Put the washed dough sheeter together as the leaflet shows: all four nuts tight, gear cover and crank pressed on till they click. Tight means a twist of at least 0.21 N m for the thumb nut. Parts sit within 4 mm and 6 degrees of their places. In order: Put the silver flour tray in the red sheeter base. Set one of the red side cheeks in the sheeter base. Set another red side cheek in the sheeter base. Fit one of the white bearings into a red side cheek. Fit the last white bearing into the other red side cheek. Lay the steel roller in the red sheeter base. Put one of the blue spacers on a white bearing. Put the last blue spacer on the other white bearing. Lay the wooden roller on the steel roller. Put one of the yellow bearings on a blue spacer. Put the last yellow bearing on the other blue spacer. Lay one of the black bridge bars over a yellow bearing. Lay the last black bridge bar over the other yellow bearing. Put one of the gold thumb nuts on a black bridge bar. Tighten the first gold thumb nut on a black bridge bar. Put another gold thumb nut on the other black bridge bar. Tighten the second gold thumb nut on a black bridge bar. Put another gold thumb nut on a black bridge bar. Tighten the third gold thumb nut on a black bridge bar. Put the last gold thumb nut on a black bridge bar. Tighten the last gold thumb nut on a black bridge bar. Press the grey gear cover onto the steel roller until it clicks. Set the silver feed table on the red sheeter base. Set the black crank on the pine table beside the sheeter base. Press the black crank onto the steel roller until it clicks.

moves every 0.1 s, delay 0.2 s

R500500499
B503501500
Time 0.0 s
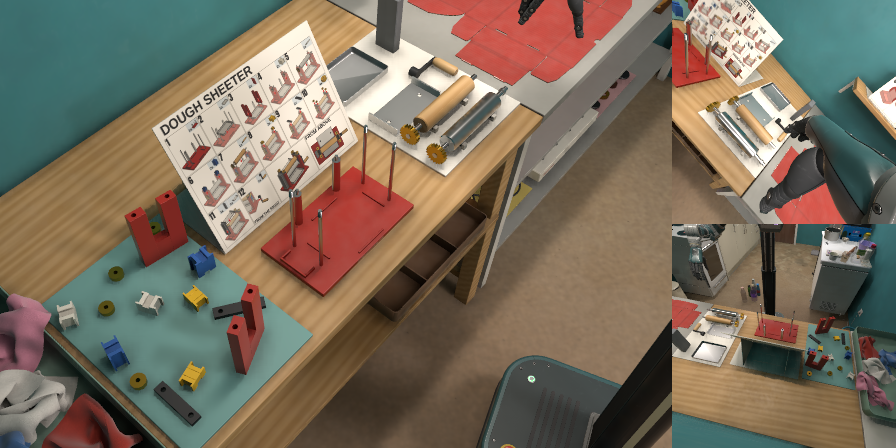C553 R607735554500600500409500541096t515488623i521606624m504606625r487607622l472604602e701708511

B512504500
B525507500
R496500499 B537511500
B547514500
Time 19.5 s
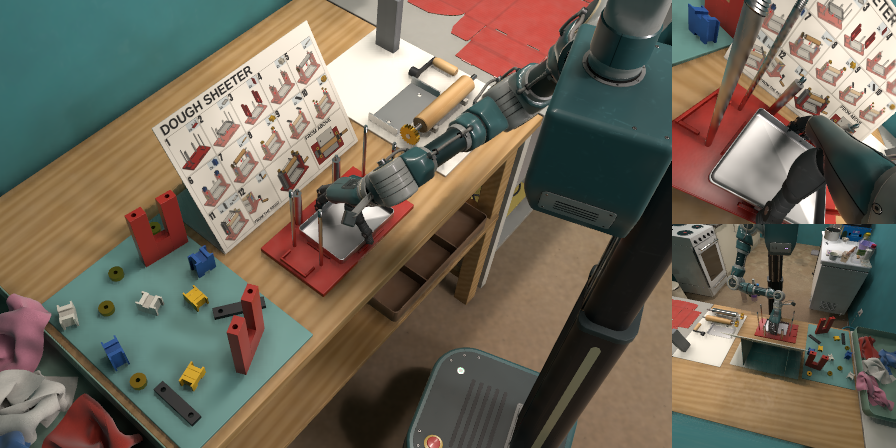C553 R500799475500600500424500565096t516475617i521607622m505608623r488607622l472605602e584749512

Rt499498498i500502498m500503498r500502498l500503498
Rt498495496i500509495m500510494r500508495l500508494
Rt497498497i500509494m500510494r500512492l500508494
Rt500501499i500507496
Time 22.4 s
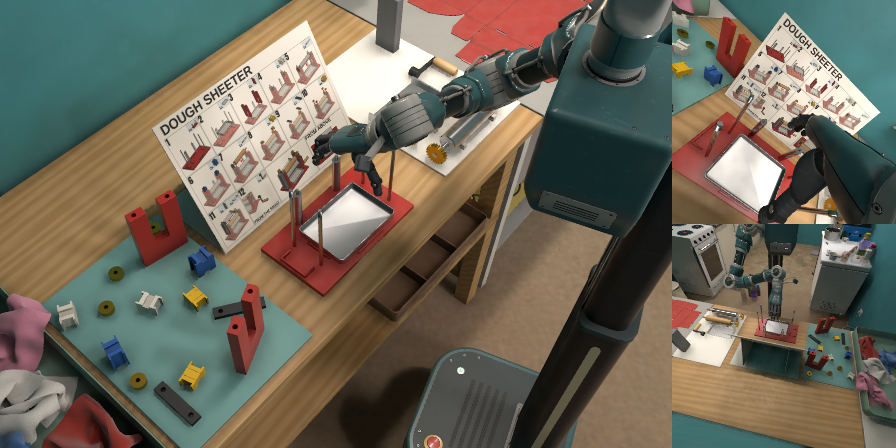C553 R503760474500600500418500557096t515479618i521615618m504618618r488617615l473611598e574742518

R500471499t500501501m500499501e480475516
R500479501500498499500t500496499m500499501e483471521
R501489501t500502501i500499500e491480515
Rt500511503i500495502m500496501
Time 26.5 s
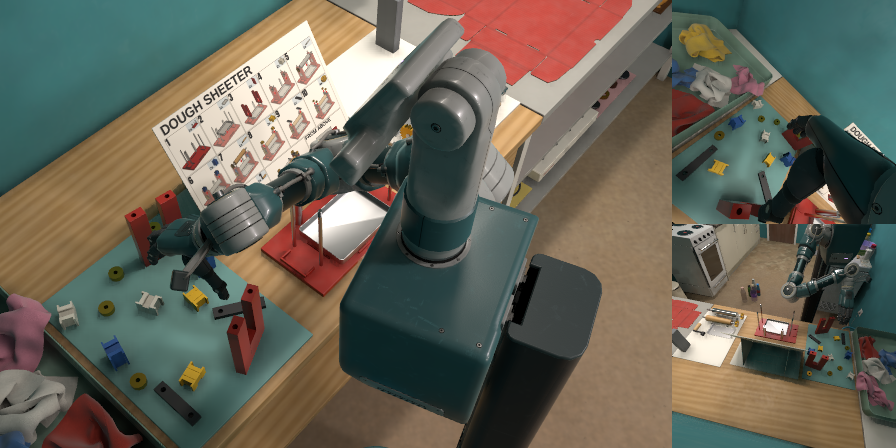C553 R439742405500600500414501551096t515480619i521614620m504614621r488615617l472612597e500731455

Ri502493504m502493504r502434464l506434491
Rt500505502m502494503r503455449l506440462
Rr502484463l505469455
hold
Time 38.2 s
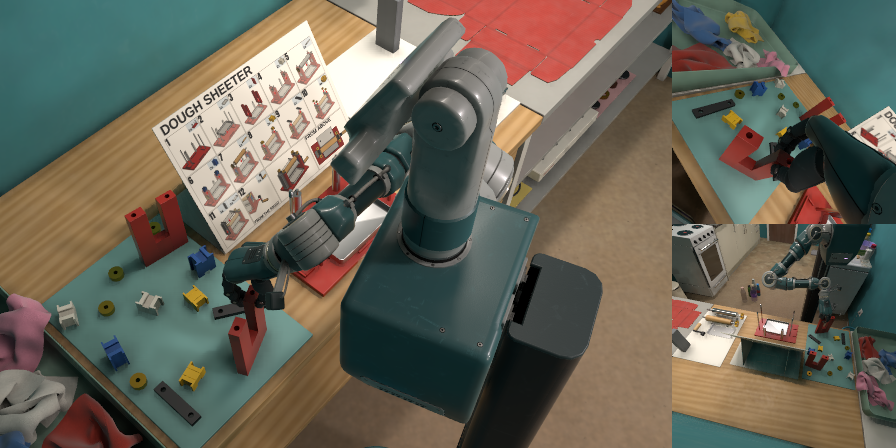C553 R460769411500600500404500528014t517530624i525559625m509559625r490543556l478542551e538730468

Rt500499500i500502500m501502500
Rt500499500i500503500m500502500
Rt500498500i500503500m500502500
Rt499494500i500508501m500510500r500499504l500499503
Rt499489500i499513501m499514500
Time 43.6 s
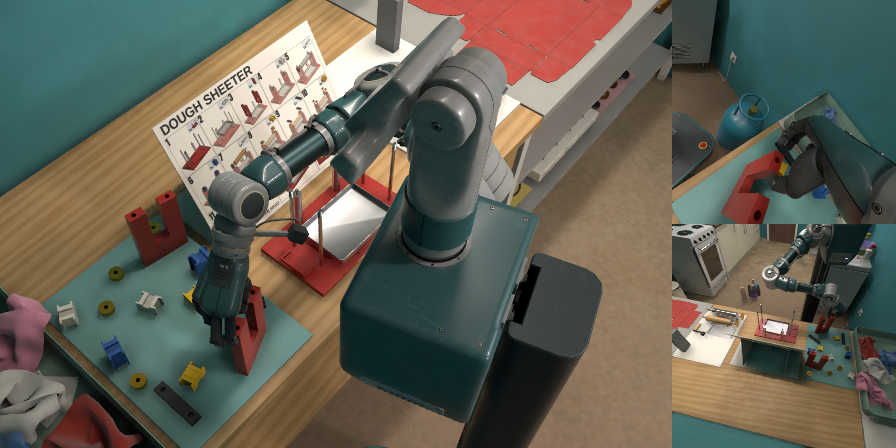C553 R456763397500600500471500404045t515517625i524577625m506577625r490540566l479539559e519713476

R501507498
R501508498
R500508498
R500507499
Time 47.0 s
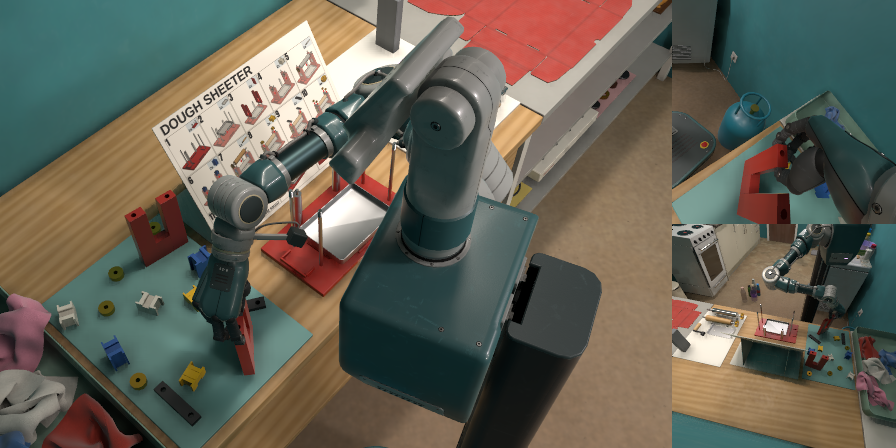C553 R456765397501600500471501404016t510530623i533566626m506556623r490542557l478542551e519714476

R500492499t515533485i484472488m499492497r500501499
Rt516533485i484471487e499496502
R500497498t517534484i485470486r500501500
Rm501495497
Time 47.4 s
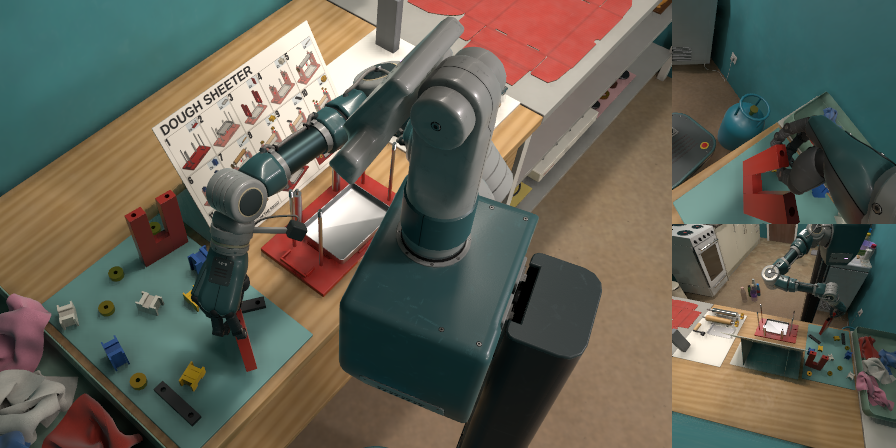C553 R456762397501600500471501404015t508531623i533566626m505555623r490543556l478542551e519713476

Ri491470488m501498498
Rm501501500
Rt505537483m500503502
Rt499536483i505471490m501506503
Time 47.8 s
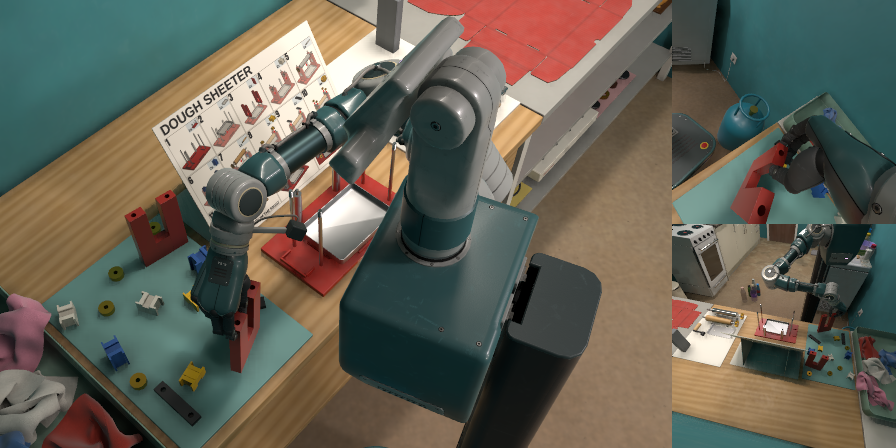C553 R456762397501600500471501404017t521528624i517571626m505550620r490543556l478542551e518712477

Rt498536483i505469489
Rt497535484i502466487m501504502
Ri497464486m500499500
Rt504534485i492468488m499491494
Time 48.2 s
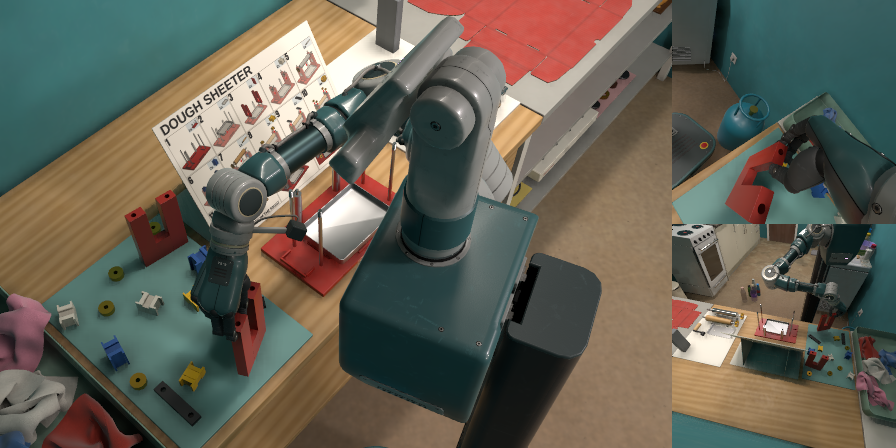C553 R456762397501600500471501404018t520529624i522572627m506554622r490543556l478542551e518712477

Rt512533485i487468487
Rt513533485i491468488m500493496
Rt507535484i499466487m500499500
Rt503535484i499465486m500503503
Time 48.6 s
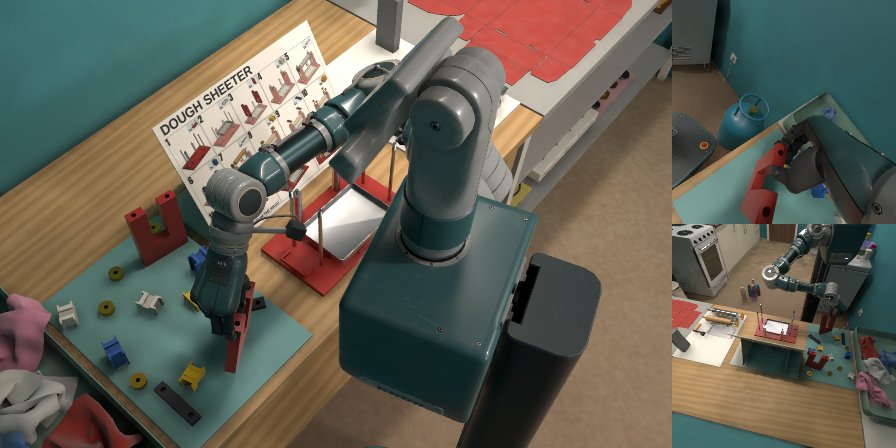C553 R456762397501600500471501404016t517529624i519572627m505549619r490543556l478542551e518712477

Rt505534484i491468487m500499499
Rt510534484i490467486
Rt507534484i499467487m500499499
Rt503535484m500501501
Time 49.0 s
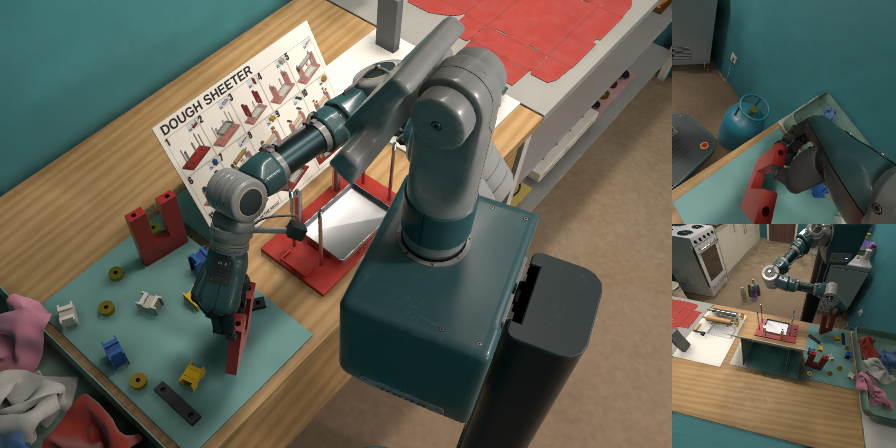C553 R456762397501600500471501404016t517529624i518572626m505548619r490543556l478542551e518712477

hold
R502499499t496534485m501503502
R504501499
R506503499
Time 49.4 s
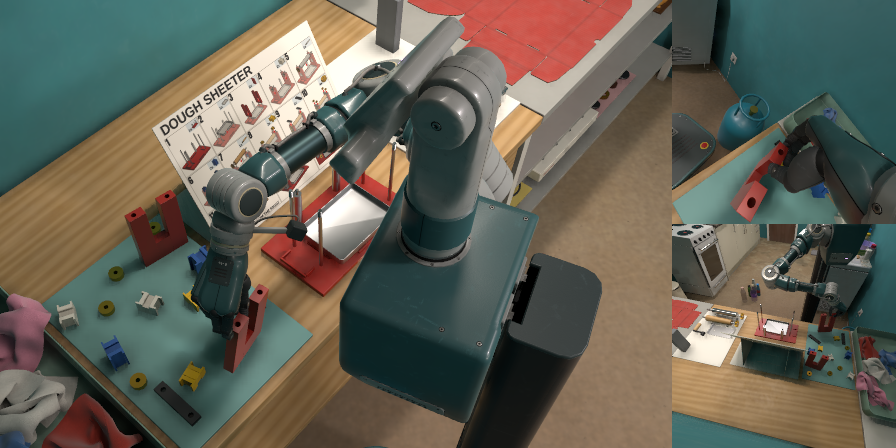C553 R456762397501600500471501404015t522529624i515572626m505546618r490543556l478542551e518712477

R507504500t498534485i504466488
R508505501
R509506501
R508506501t501534485i499467488m500499499
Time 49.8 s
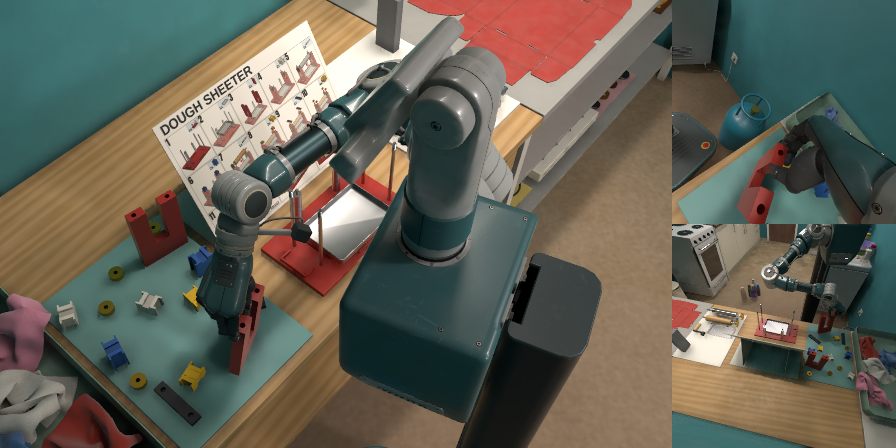C553 R459764397501600500471501404016t516529624i520572627m506548619r490543556l478542551e520713477

R505505501
R499503500
R493502500
R489501499t505533485m499497498
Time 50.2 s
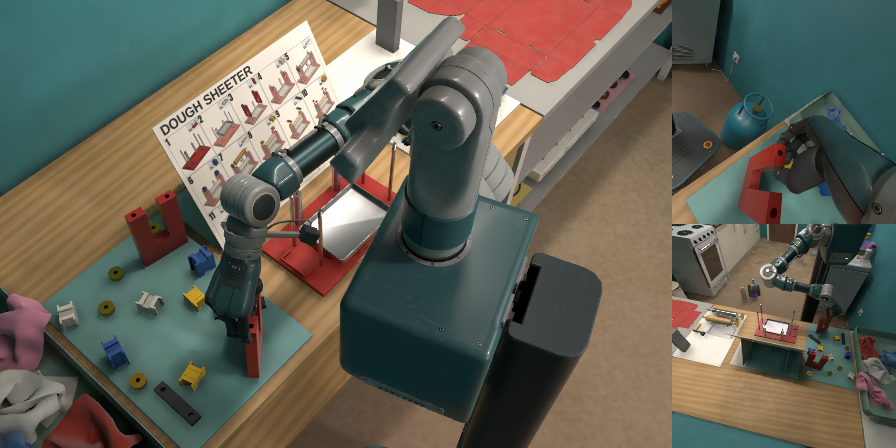C553 R461766398501600500471501404016t513530624i525571627m506550620r490543556l478542551e523713477

R489501499
R490500499t507532486
R492500499
R493500499
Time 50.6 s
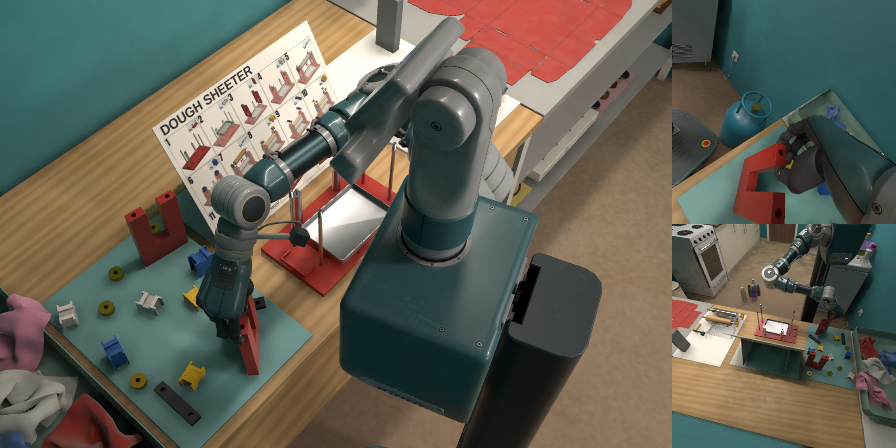C553 R457768398501600501471501404015t511531623i525571627m505550620r490543556l478542551e521714476

R495499499500500501500
hold
hold
Rt508532486i495467487
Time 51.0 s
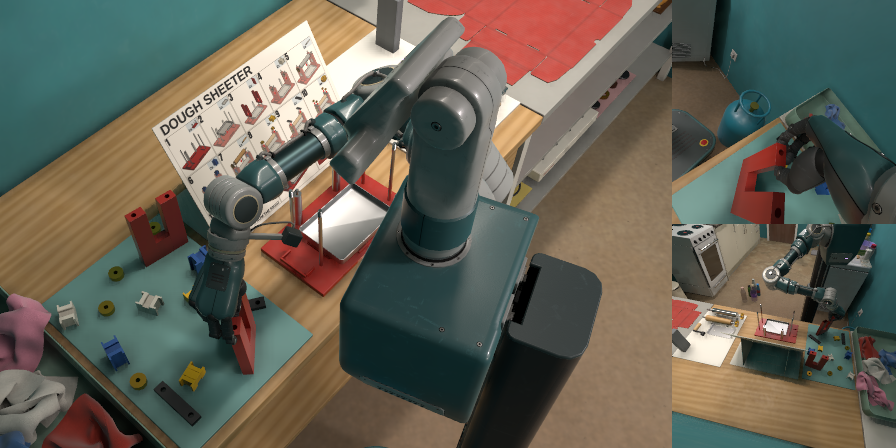C553 R454768399501600501471501404015t512531623i525571627m505550620r490543556l478542551e519715476

hold
hold
R502500499
R504500499
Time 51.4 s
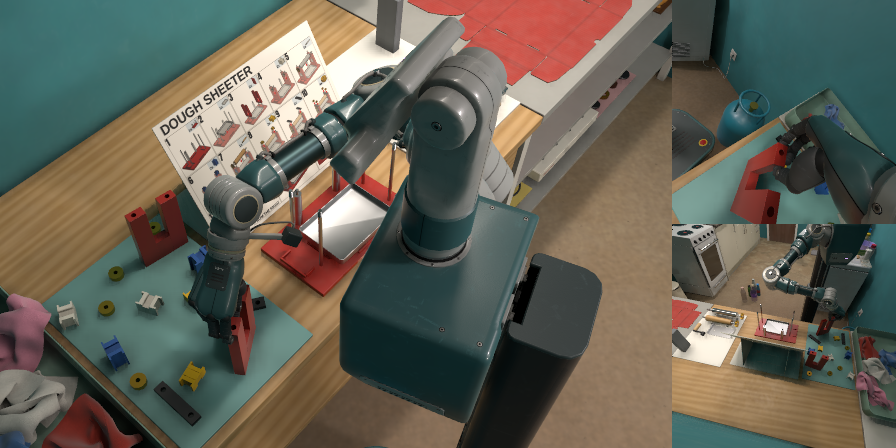C553 R454768399501600501471501404015t514530624i520572627m505549619r490543556l478542551e519715476

R505501499
R505501500
Rm501499500
hold
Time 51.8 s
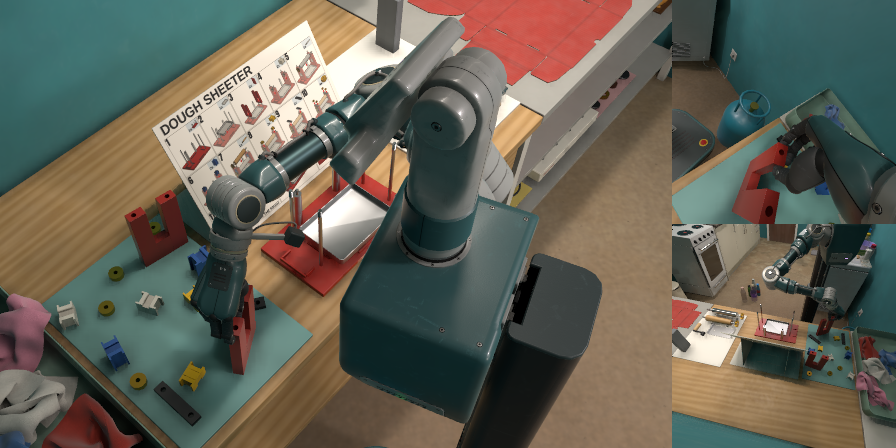C553 R455768399500600501471501404015t514530624i520572627m505549619r490543556l478542551e519714476

hold
R500499499
Rt504532486i500467488
hold
Ri498466487
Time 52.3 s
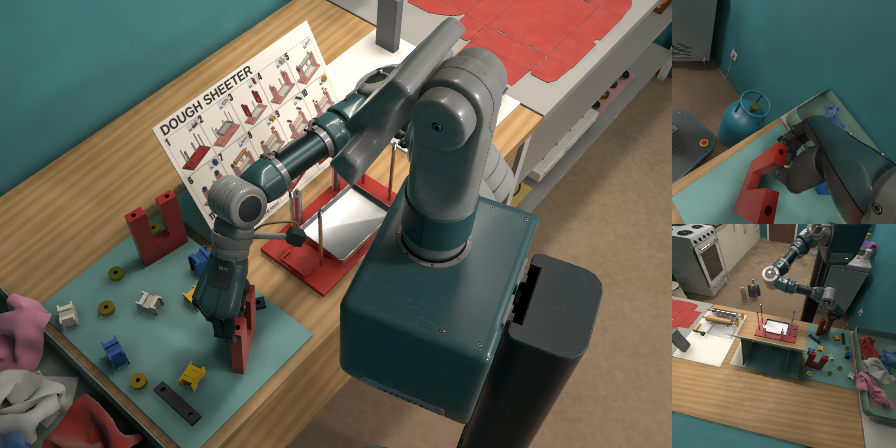C553 R456768399501600501471501404015t515530624i520573627m506549619r490543556l478542551e520714476

R501500498t506527489i495472490
Rt503511497i497488497m500499499
Rt500499500i499500500m500501500
Rt500499500i499501500
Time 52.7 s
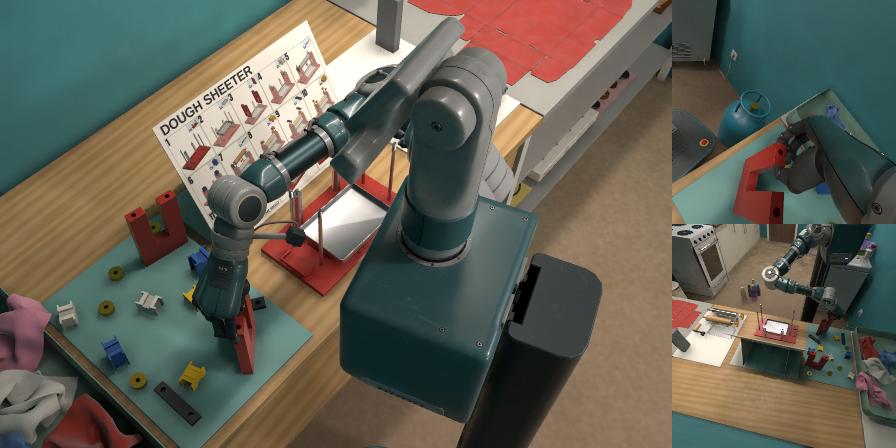C553 R456768399501600501471501404015t513531623i526572627m506550620r490543556l478542551e520714476

Rt500498500i499502500m500502500
Rt500498500i499502500m500503501
Rt500496500i499503499m500506501
Rt501492501i499506499m501517504r500500503l500499501
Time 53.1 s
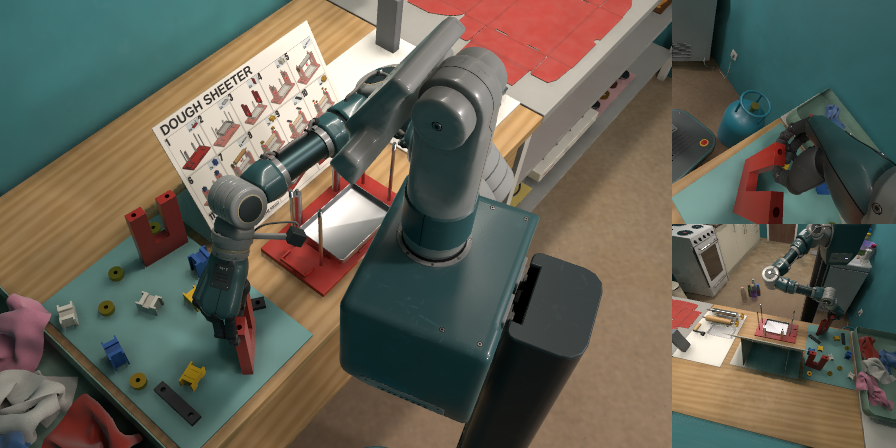C553 R456768399501600501471501404019t513528624i526574627m506551620r490543556l478542551e520714476

Rt502490501i499505499m501520504r500499504l501498505
Ri499501499m500516503r500496505
Ri499497500m500509502r500498506
Rt500499500r500500504l500500504
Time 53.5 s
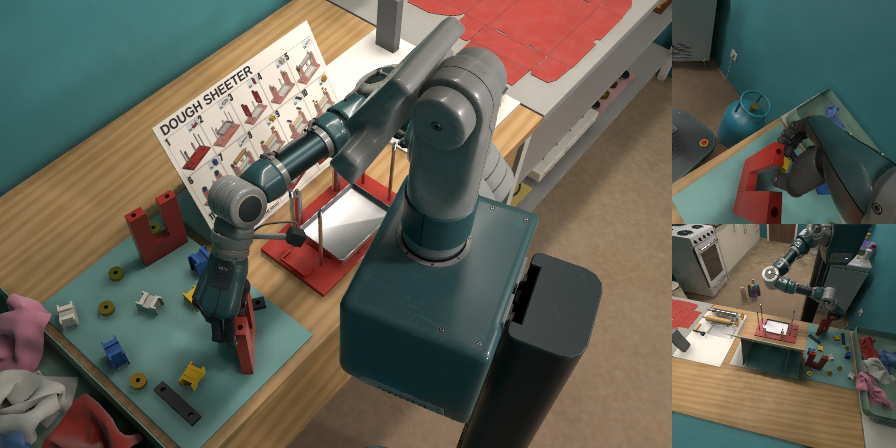C553 R456768399500600501471501404033t513522624i525579626m506563623r490543558l478541551e520714476

Rr500501503l500500504
Rm500501500r500500502l500499502
Rl500500501
Rr500499501
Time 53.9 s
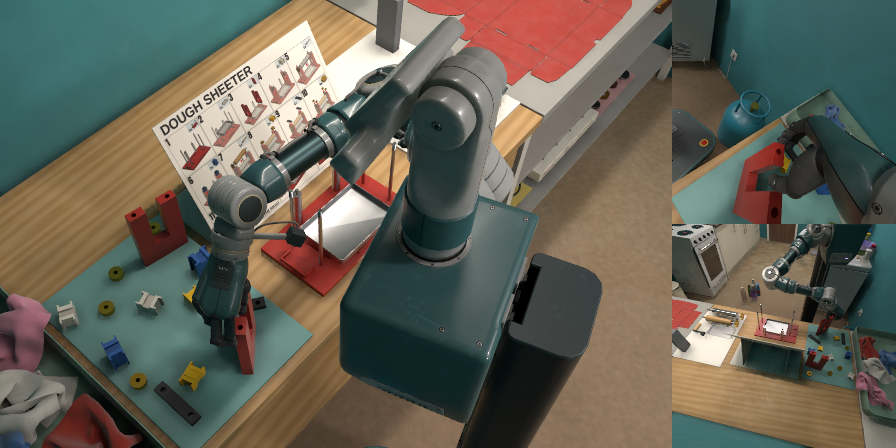C553 R456768399500600501471501404044t515517625i524577626m507576625r490541564l478539558e520714476

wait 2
R499496498
R498492498
R499488497
R501486497501499500500
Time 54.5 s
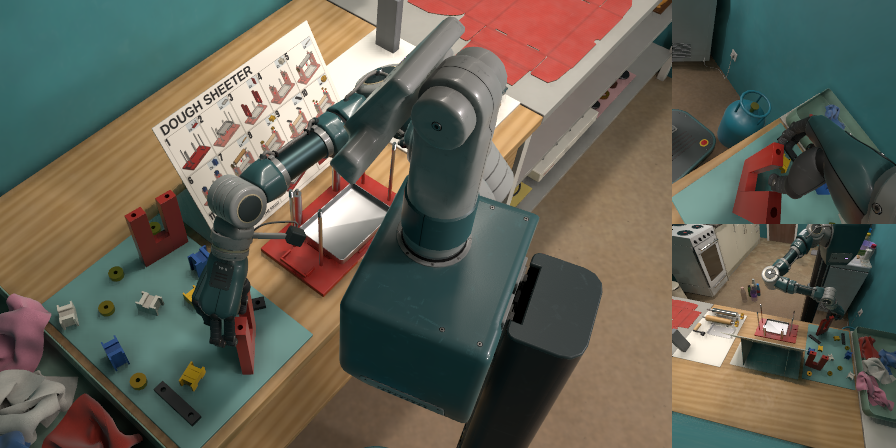C553 R455767399500600501471501404044t515517625i524577626m507576625r490540566l478539559e520714476

R502488496502494499500
R503492496504490499500
R503495496506487499500
R503495496506487499500
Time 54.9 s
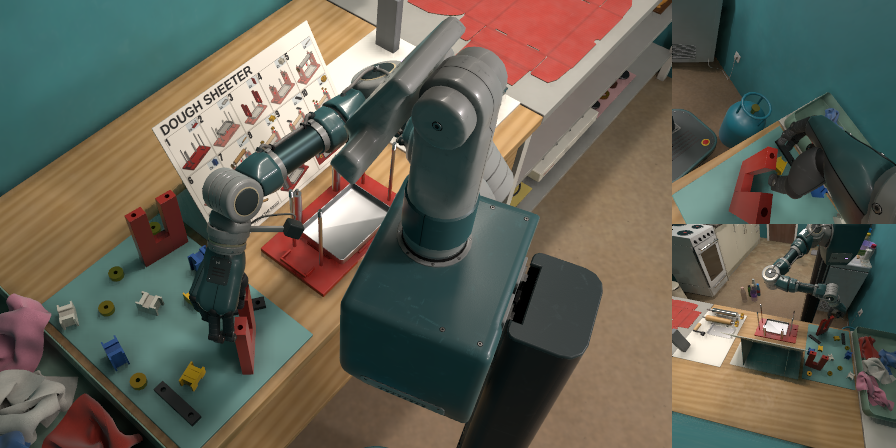C553 R456762398501600502476503403044t515517625i524577626m507576625r490540566l478539559e518713476

R503495496506487499500
R503497496505489499500
R503498497504491499500
R503498497503494499500
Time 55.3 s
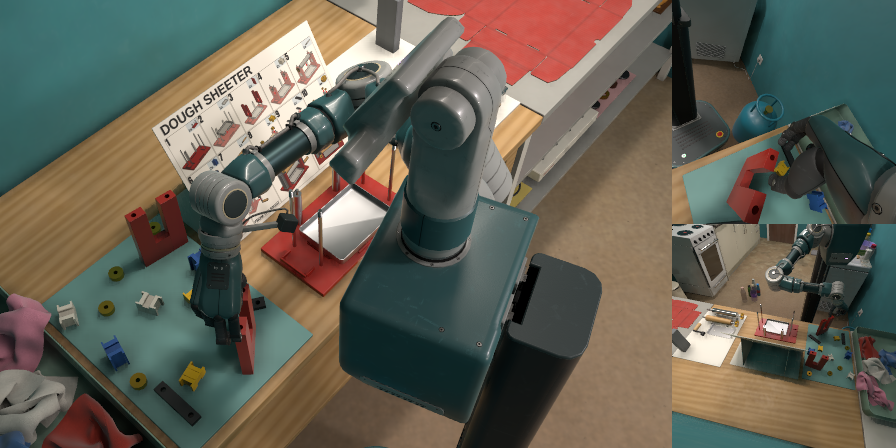C553 R457760397501599511494511401044t515517625i524577626m507576625r490540566l478539559e511711475

hold
R501499498501499500500
hold
hold
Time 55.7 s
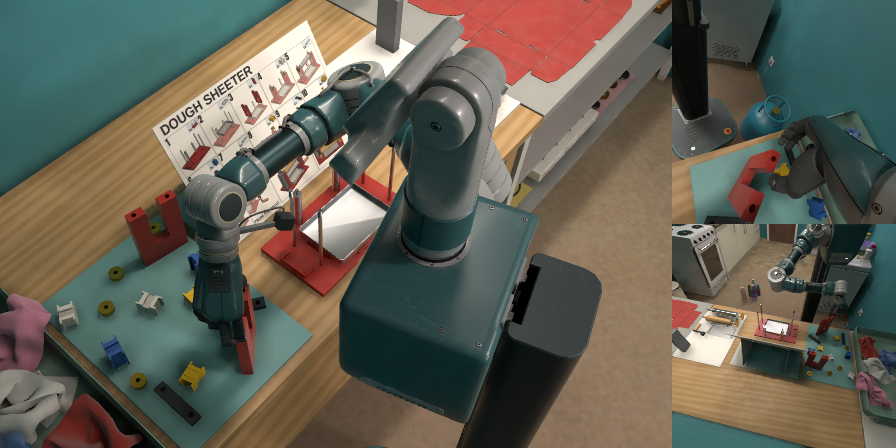C553 R457760397500599514501514401044t515517625i524577626m507576625r490540566l478539559e508711474

hold
hold
hold
R501500498
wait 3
Ri500501500m500499500
Rt500493501i498508501m499490495
Rt500483501i495519501m498477480
Rt500476499i494523499m499471462
Rt501478497i494519496m501480459
Ri496510497m501492476
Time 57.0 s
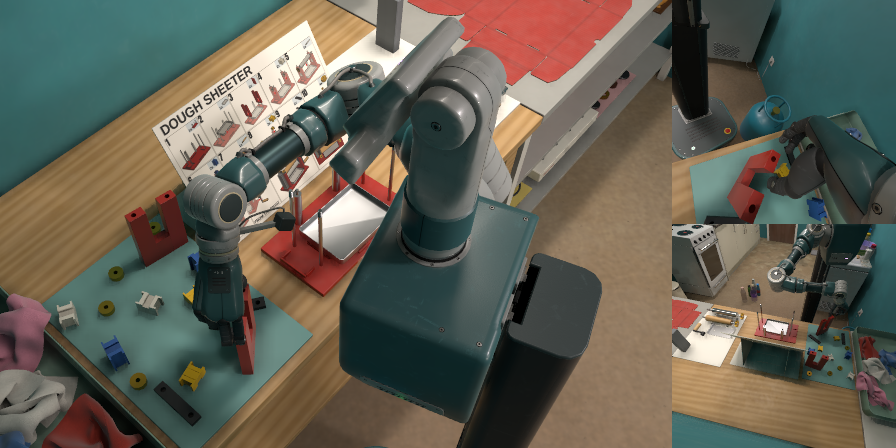C553 R457760397500599514501514401051t515510626i522587627m505563618r490540566l478539559e508711474

Rm501498491
Rm500500495
hold
hold
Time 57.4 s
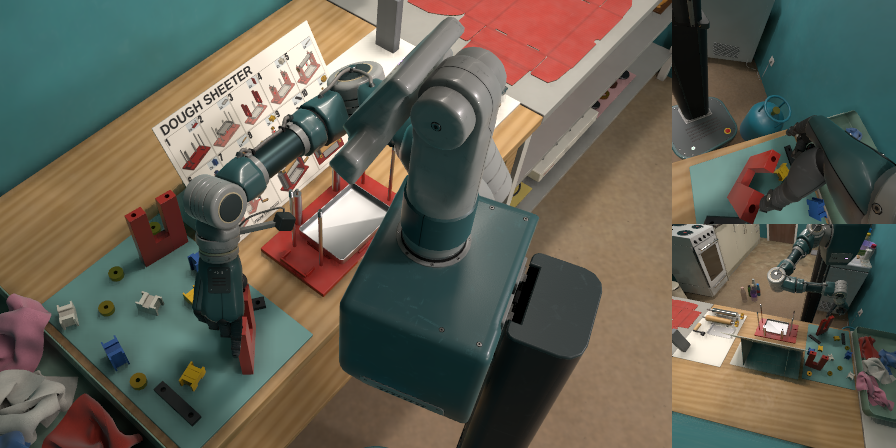C553 R457760397500599514501514401071t515488623i516605624m506543579r490540566l478539559e508711474

R500500498t500505501i500496501
R500501498t500511503i500495502m500500499l501500500
R500502497t500524503i500481504m500500497r500501498l501500499
R501503498t500507500i500493500m500499500r500501500l500500501
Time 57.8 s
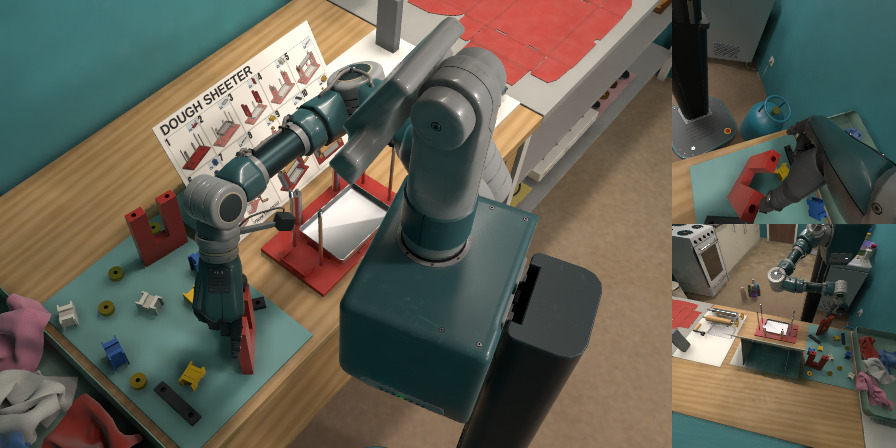C553 R457760397500599514501514401072t515488623i515605624m506544575r490540566l478539559e508711474

R501504498t500505499i500492499m500500501r500500501l500500501
R501504498t499504498i499496498
R501503498500499501500t499510500i499490500
Rt500511500i500488500
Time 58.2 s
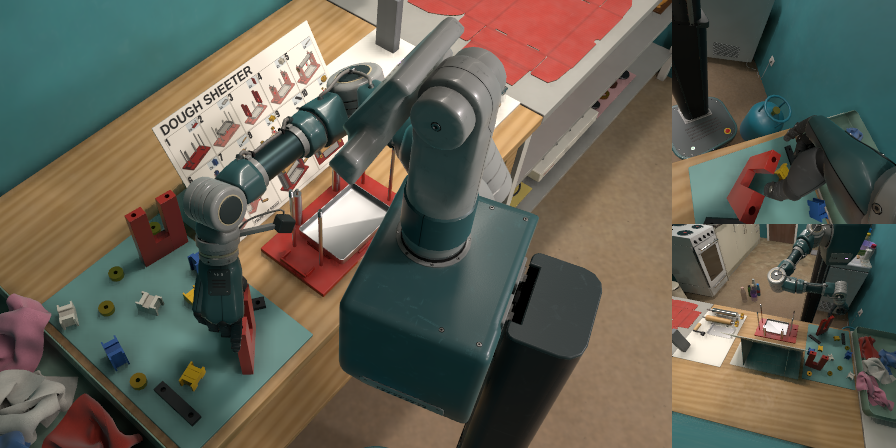C553 R457761397500599514501514401049t516503625i515591626m506543574r490541566l479539560e508711473

Rt501509500i501490500m500500499r500500499l500500499
R501500498t501520497i502480497m500500497r500500497l500500497
Rt499500500i500498500m501500500r499500500l500499500
Rt500502500i500496500m500500501r500500501l500500501
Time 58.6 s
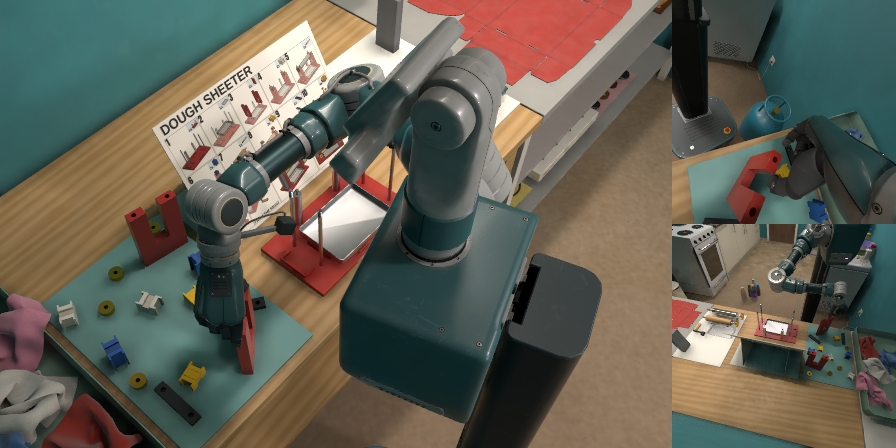C553 R457762396499599514502514401031t515515625i515578625m506544574r490540566l479539560e508712473

Rt500493501i499507501
hold
hold
R500501499t500497500i500503500
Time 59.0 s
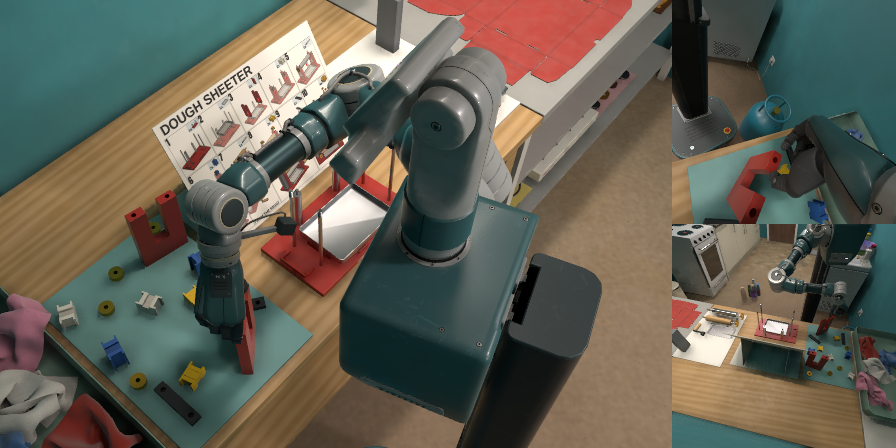C553 R458762396500599514502514401022t515520624i516572625m506544574r490540566l478539560e508712473

R501503500
R501506500500500499500t500497500i500503500
R501507500
R501508499
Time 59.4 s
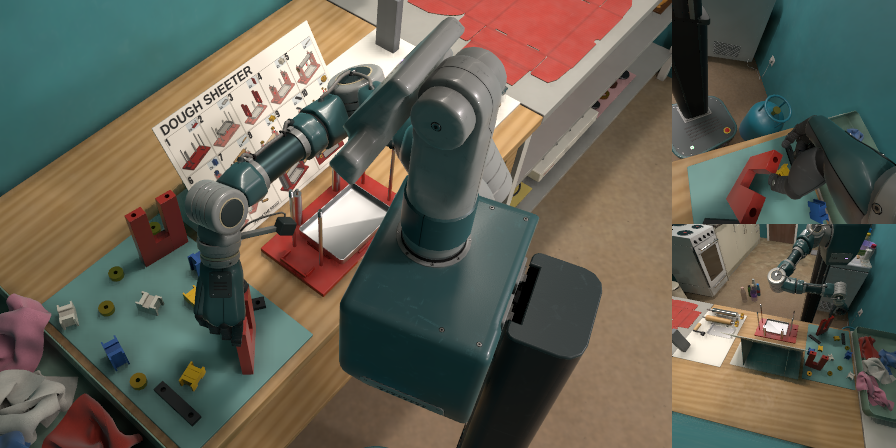C553 R457763396499599514502514401029t515517624i515577625m506544574r490540566l478539560e508712473

R501508498
R500509498
R499509499
R500509499
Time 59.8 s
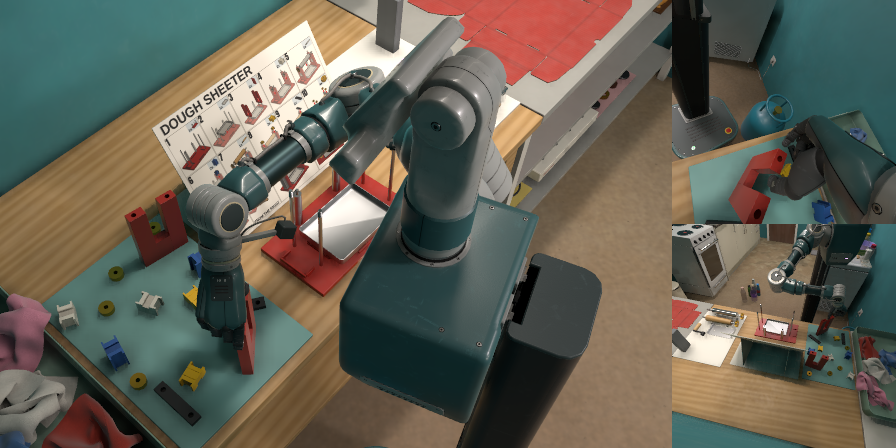C553 R458766397501599514502514401031t515515624i515579625m506544574r490540566l478539560e509713473

R501507498
R501505498
R501504498
hold
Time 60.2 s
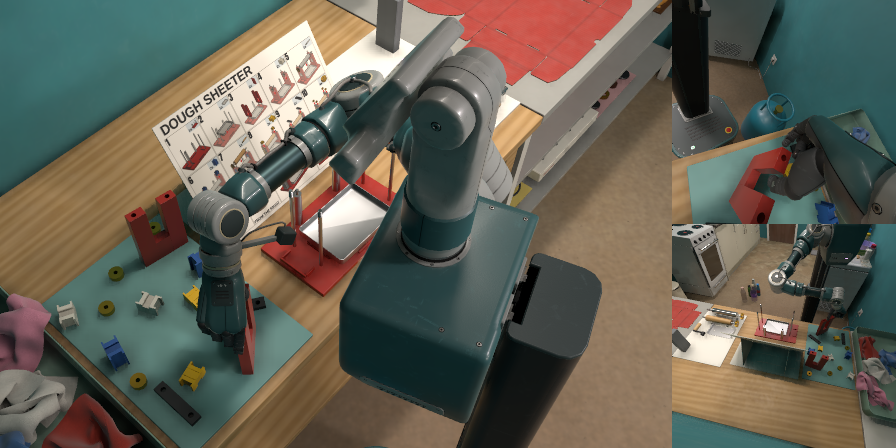C553 R458769397500599514502514401031t515515624i515579625m506544574r490540566l478539560e509715472

hold
R500500499
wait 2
Rt500506500i500495500
hold
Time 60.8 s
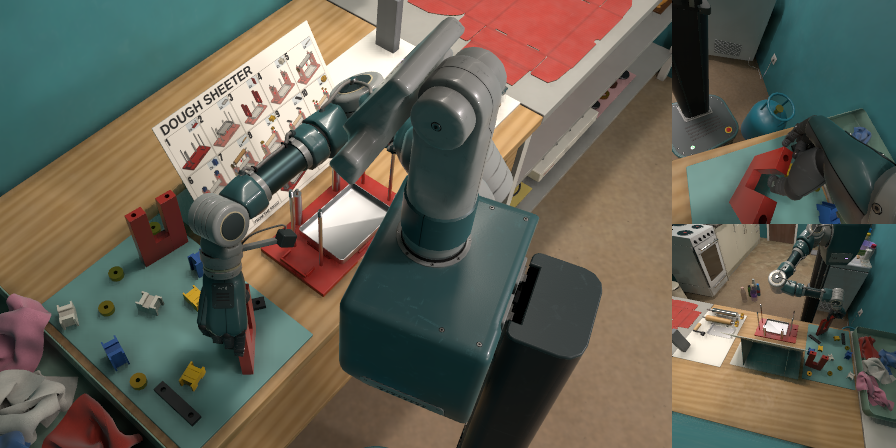C553 R458770397500599514502514401031t515515624i515579625m506544574r490540566l478539560e509715472

Ri500495500
Rt500504500i500495500
Rt500499500
Ri500495500
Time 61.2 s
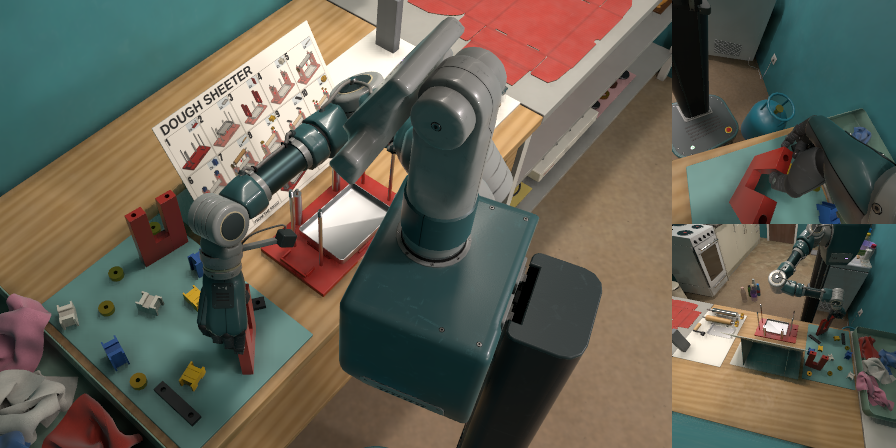C553 R458770397500599514502514401024t515520624i515574625m506544574r490540566l478539560e509715472

Ri500495500
Ri500495500
Ri500495500
Rt500507499i500494499
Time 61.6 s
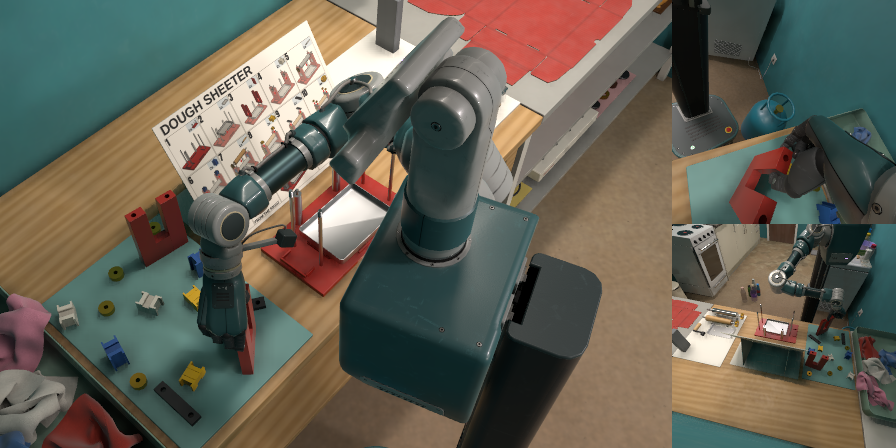C553 R458770397500599514502514401022t515519624i516569625m506544574r490540566l478539560e509715472

Rt502522495i503480493m500500498r500500498l501500498
Rt503535489i505468486m500500497r500500497
Rt504538485i506464482m500500497r500500497l501500497
Rt504539485i506464482m500500497r500500497
Rm500500497r500500497l501500498
Rm500500497r500500497l500500498
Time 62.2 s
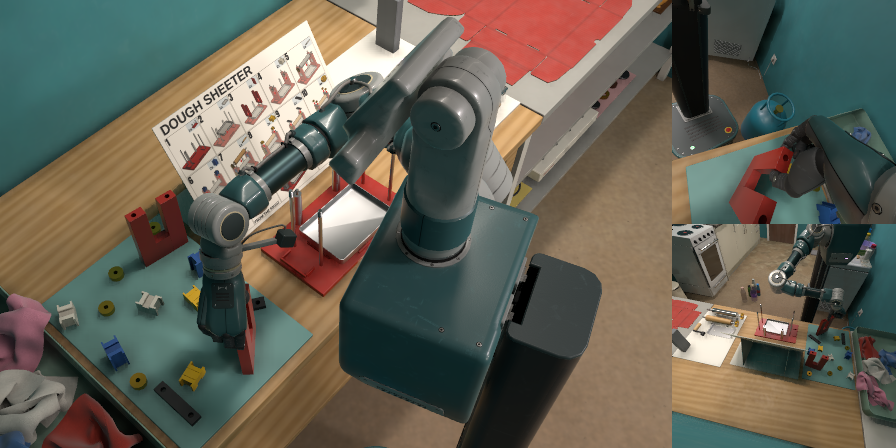C553 R457770397500599514502514401018t515522624i516565625m506544571r490540563l479539557e509715472

Rm500500497r500500497l500500498
hold
R500498498m500500497r500501497l500501498
R501497498501501500500
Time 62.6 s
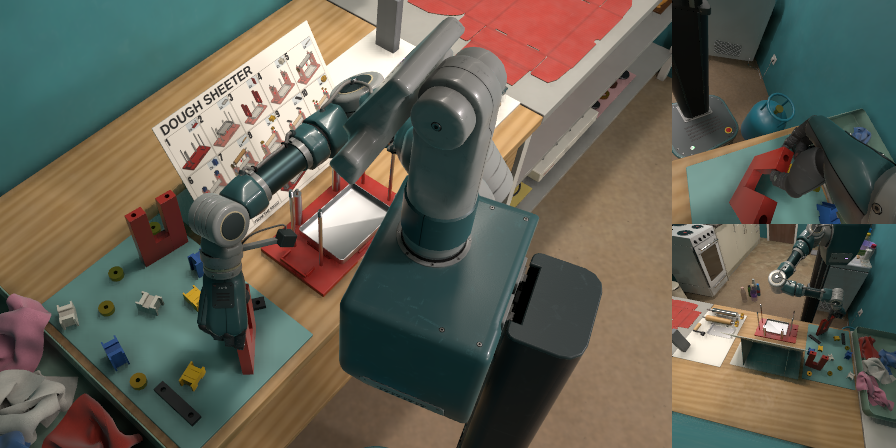C553 R458770397500599514502514401017t515522624i515565625m506544568r490540560l479539555e509715472

R501495498m500500497l500501498
R501493497
R500491497m500501498r499501499l500501499
R500490498
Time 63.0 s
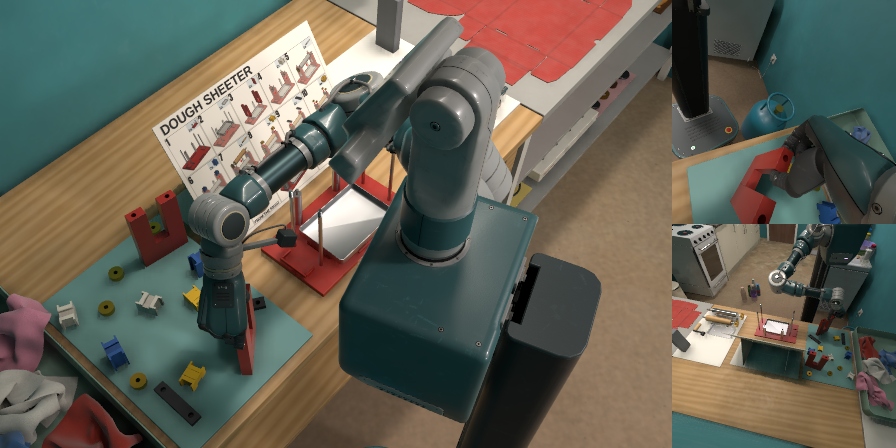C553 R458770396501599514501514401017t515522624i515565625m506544564r490541557l479540552e509715472

R500489499
R500490499r500502499
R500492499
R501495499
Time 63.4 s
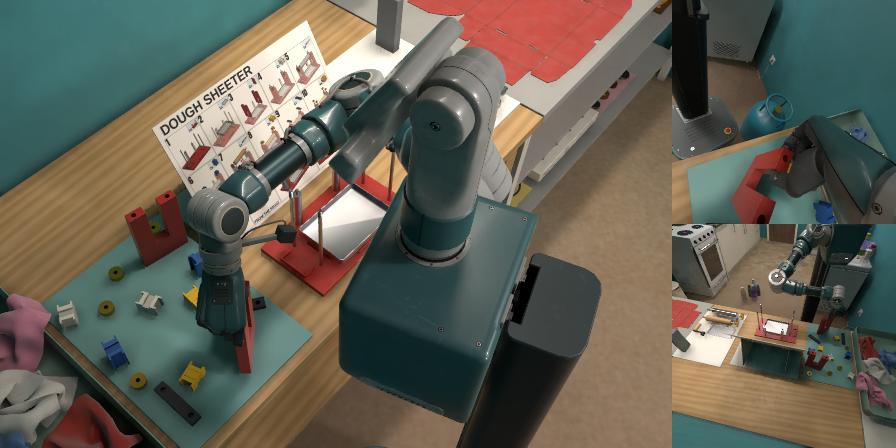C553 R458767396501599514501514401018t515522624i515565625m506545562r490542556l478541551e509714472

R501496499
hold
hold
hold
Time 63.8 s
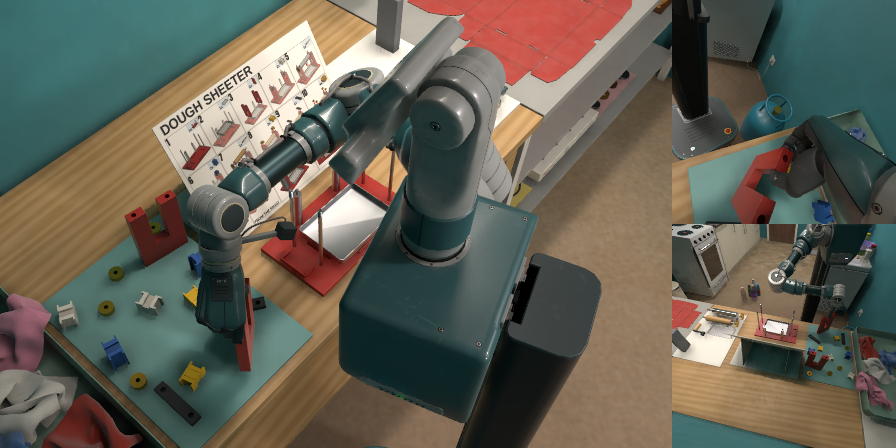C553 R458765396501599514501514401018t515522624i515565625m506545562r490543556l478541551e509714473

hold
hold
hold
R500493498
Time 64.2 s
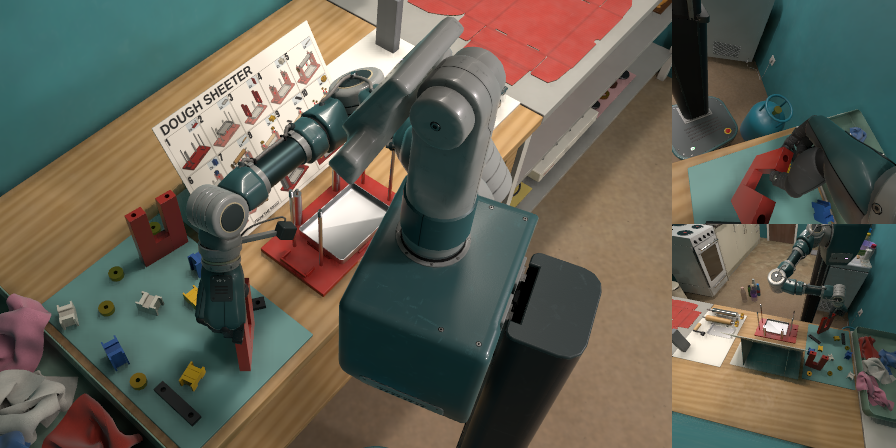C553 R458765396501599514501514401018t515522624i515565625m506545562r490543556l478541551e509713473

R500486498
R500478499
R500475501
R498474506502504500500
